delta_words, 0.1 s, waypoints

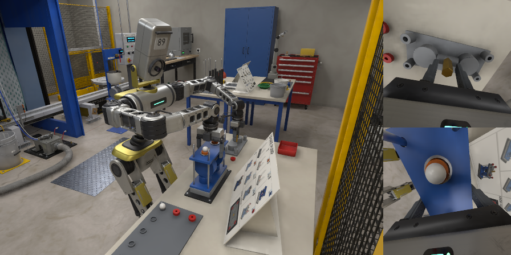R 78 530 968, 0 100 0, 89 0 -45, 96. L 266 632 1344, 0 100 0, 45 0 89, 42. Base. Camera 696, 0 39 92, 100 1 0

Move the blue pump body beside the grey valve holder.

R right 2 up 49 away 1 ccw 1 close 10 L left 1 up 42 near 4 tipaway 0 B500500500
